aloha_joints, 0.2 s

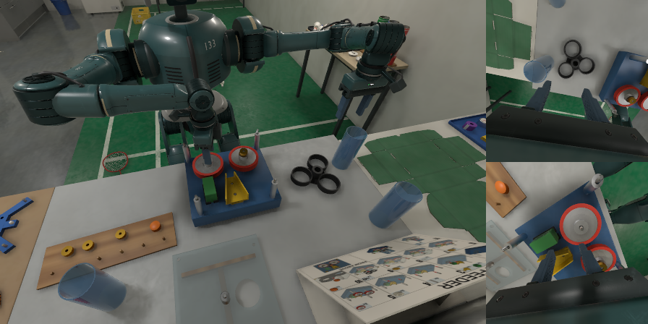R joints 103 21 -98 113 -80 82 22, 354 -21 191, 1 0 -100, -94 35 0, 46. L joints 105 73 -85 98 98 -109 22, 417 412 292, 0 0 -100, -7 -100 0, 60. Torso joints 356. Base. Camera 826 -76 693, -62 22 -76, 32 95 1
[1.835, 1.279, -1.480, 1.714, 1.702, -1.898, 0.389, 0.54, 1.802, 0.360, -1.712, 1.980, -1.399, 1.429, 0.384, 0.42, 0.356, 0.000, 0.000, 0.000]

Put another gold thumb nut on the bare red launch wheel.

[1.835, 1.279, -1.480, 1.714, 1.702, -1.898, 0.389, 0.54, 1.794, 0.463, -1.713, 2.016, -1.410, 1.450, 0.171, 0.42, 0.356, 0.000, 0.000, 0.000]
